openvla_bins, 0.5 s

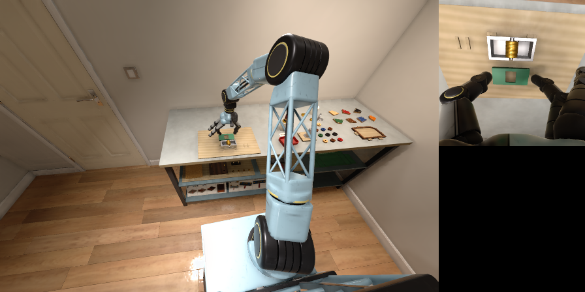R 57 -96 1029, -2 67 74, -99 7 -9, 82, tips 0 -54 176, 30 124 158, 0 51 178, -30 123 158. Camera 804, 0 -67 -75

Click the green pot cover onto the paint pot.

125 122 158 128 128 128 209 128 114 128 128 128 128 128 142 128 128 128 128
